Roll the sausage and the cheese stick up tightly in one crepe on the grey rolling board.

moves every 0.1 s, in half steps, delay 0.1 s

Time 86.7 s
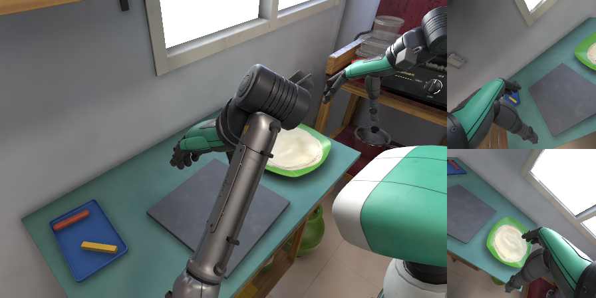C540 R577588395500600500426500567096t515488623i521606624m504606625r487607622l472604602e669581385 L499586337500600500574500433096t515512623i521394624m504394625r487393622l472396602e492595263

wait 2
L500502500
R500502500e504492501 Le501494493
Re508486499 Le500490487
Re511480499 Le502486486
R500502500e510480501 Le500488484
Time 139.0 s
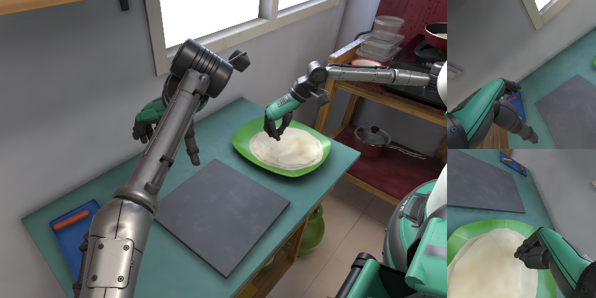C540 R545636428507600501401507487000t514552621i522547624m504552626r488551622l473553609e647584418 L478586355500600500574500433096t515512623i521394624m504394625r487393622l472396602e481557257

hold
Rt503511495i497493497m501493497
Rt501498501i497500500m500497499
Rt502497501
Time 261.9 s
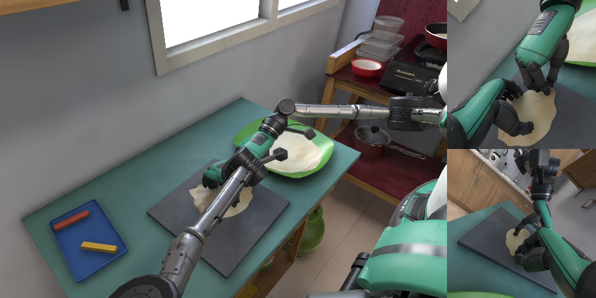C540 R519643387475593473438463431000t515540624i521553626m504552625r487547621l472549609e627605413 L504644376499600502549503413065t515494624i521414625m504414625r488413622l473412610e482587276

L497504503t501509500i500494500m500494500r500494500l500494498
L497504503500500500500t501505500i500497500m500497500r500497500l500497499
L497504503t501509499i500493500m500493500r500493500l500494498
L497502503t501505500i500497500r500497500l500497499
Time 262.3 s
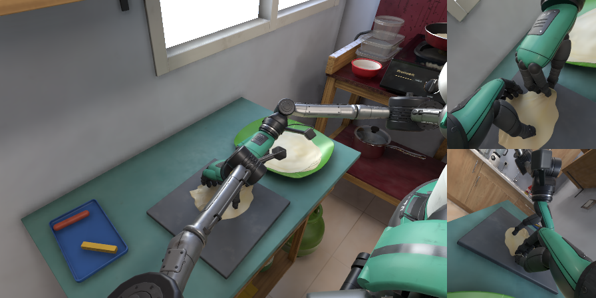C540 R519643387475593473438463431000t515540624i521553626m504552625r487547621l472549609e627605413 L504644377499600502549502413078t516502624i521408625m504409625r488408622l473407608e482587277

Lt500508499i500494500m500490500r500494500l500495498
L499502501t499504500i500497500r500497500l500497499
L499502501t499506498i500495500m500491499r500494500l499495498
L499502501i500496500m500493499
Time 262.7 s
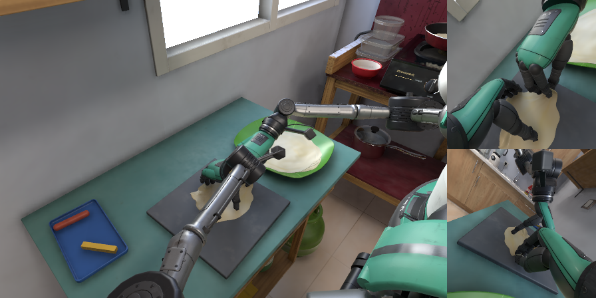C540 R519643387475593473438463431000t515540624i521553626m504552625r487547621l472549609e627605413 L503644377499600502549502413092t516509624i521402625m504401625r488402622l473402606e482587277

L499502501499500499500m500495500r500496500l500497499
Lt499501499i500499500m500501501
Lt499500500m500503501
Lt499497501m500504500
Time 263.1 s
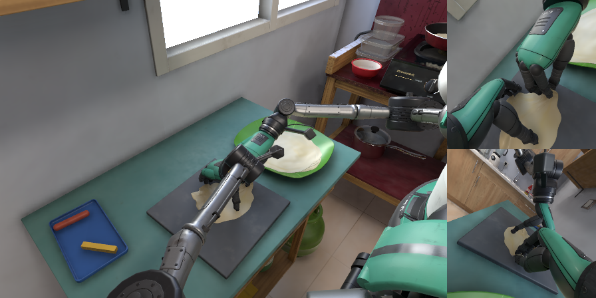C540 R519643387475593473438463431000t515540624i521553626m504552625r487547621l472549609e627605413 L503644378500600501549501413096t516513622i521398625m504394625r488397622l472399604e482587277

Lt500496502m500504500
hold
L500500500t500497501m500502501
L500490500t500497501
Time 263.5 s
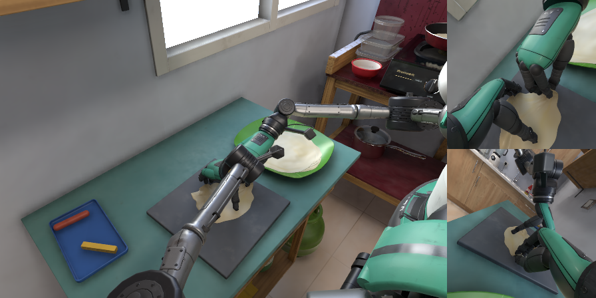C540 R519643387475593473438463431000t515540624i521553626m504552625r487547621l472549609e627605413 L503644378500600501549501413096t515511623i521397625m504397625r488397622l472398603e482587277

L500478500r500501500
L500468503
L500466500500504500500t500497500i500504500m500502499r500502500
L497468497500510500500t500496501i500503501m500500499r500506500l500504502
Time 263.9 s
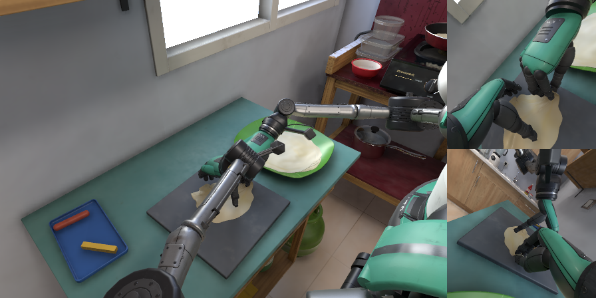C540 R519643387475593473438463431000t515540624i521553626m504552625r487547621l472549609e627605413 L503640378500600501549501413095t515508624i521397625m504399626r488397622l472398603e482586277

L491470492500516500500t500489502i500506501m500502500r500506500l500506503
L484474488500520500500t500497500i500504500m500505501r500502500l499500500
L477476483500520500500t500499499m500506500r500504500l500502501
L470478478500520500500t500501499i500501499m500505500r500504500l500505502e495476464
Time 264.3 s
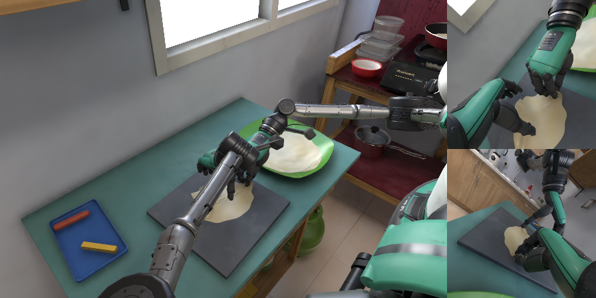C540 R519643387475593473438463431000t515540624i521553626m504552625r487547621l472549609e627605413 L501634377500600501540501408082t515500626i521404626m504402625r488403622l472402605e481583273

L465480475500520500500t500498500i500503500m500505500r500504500l501505502
L456482469500520500500t500497500i500504500m500505500r500504500l500506503
L450486464499520499500t500494500i500507500m500505500r500504500l500506502
L443488460499518499500t500491500i500504500m500505500r500504500l500506502
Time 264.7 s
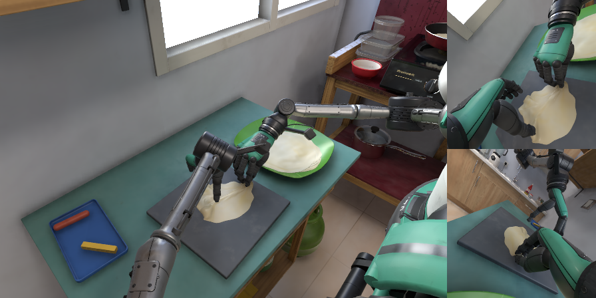C540 R519643387475593473438463431000t515540624i521553626m504552625r487547621l472549609e627605413 L493630371500600501525501403076t515500625i521407626m504409625r488408622l472407607e480578264

L439488455500518500500t500490500i500504500m500505500r500504500l500506501
L438492454500518500500t500498500i500504500m500505500r500505500l500504500
L442494458500516500500t500498500m500505500r500505500l500504500
L452498467499512501500t500498500i500504500m500505500r500505500
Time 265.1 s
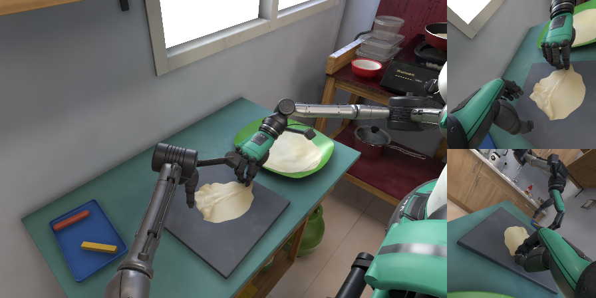C540 R519643387475593473438463431000t515540624i521553626m504552625r487547621l472549609e627605413 L480627362500600501512501401061t515490625i521414626m504415625r488413622l472415609e481577254

L467500475497510500500i500504500m500503500r500504500
L482500486t500497500i500504500
L493500495t500497500i500502500m500502500
Lt500490499i500505500m500503500
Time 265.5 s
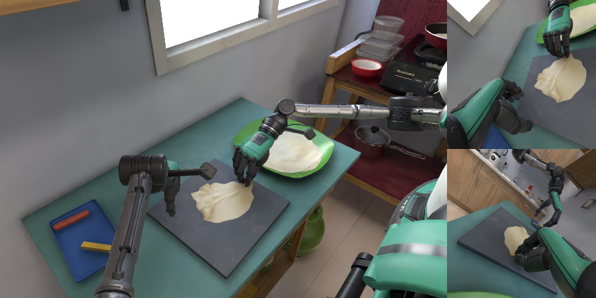C540 R519643387475593473438463431000t515540624i521553626m504552625r487547621l472549609e627605413 L473627357500600500504500400054t515488625i521419626m504420625r488419622l472417609e482576250

Lt500500499i500501500m499500500
L499498499t500501500m500499500r500501500l500501500
L489498494
L475498487500502500500t500499500i500501500m500501500r500503500l500502500
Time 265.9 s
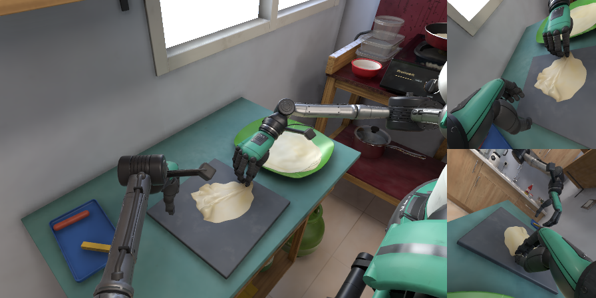C540 R519643387475593473438463431000t515540624i521553626m504552625r487547621l472549609e627605413 L472627357500600500504500400049t515485624i521421626m504421625r488419622l472417609e482576249

L459500481500506500500t500494500i500503500m500502500r500502500
L445502474500508500500t500498500i500502500m500502500r500502500e502494490
L437502471500508500500t500497500i500502500m500502500r500503500l500503500
L434500468500508500500t500491498i500506499m500504499r500504500l500505500
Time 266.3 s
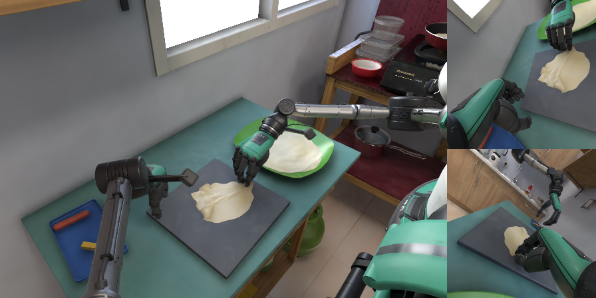C540 R519643387475593473438463431000t515540624i521553626m504552625r487547621l472549609e627605413 L466627354500600500502500400045t515482624i521423626m504422625r488421622l472419609e482576248

L435502466500508500500t500500499i500501500m500501500l500503500
L435502469500508500500t500494499i500504499m500502499r500504500l500504500
L438502472500508500500t500501501i500502500m500502500l500501500
L442504474500508500500i500501500m500501500r500504500l500504500
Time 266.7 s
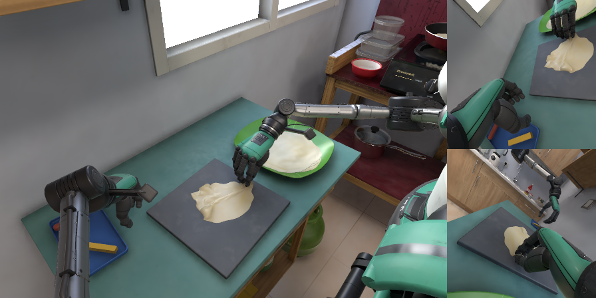C540 R519643387475593473438463431000t515540624i521553626m504552625r487547621l472549609e627605413 L450627346500600500495500400038t515478623i521426625m504425625r488426622l473424609e482577247

L445506474501508501500t501490498i500506499m500503499
L451510474500508500500t500497500i500503500m500504500r500503500l500504500
L457522479500506500500i500503501
L464534484499506501500t499502501i500501501m500503501r500502500l500502500
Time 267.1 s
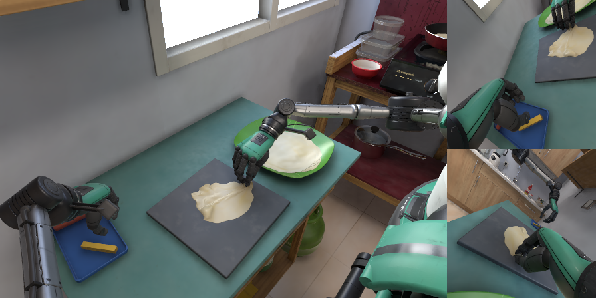C540 R519643387475593473438463431000t515540624i521553626m504552625r487547621l472549609e627605413 L439629341500600501489501401028t516472623i521431624m504427624r488430622l473427609e482578251

L472536487t500501500i501500500m500499500
L481528490500504500500t500493499i500504499m500501500e498504513
L490514495t500499500i500501500
Lt500495499i500504499m500502500
